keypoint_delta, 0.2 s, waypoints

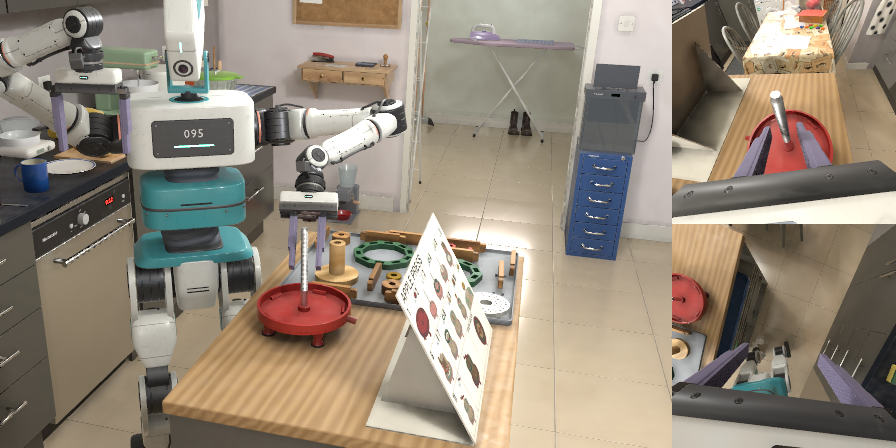R -512 419 1555, 0 100 0, -100 0 7, 128. L -53 648 1472, -3 68 -73, -100 1 5, 46. Base. Camera 1679, 1 35 94, 100 -2 0

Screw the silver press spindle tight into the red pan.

R500500500 L498468480503532534503533537
